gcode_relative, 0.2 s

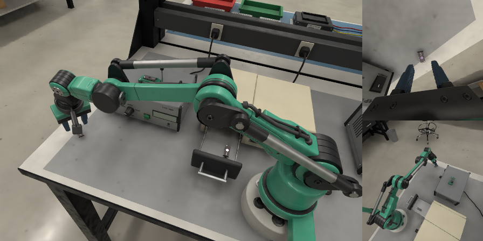R 530 -25 59, 29 -19 -94, 56 83 1, 35. Camera 167 282 504, 17 -68 -72, -95 -31 7

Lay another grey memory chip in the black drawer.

G91 G1 X1.0 Y-0.4 Z-2.5 A-0.3 B0.6 C0.0 S34.6
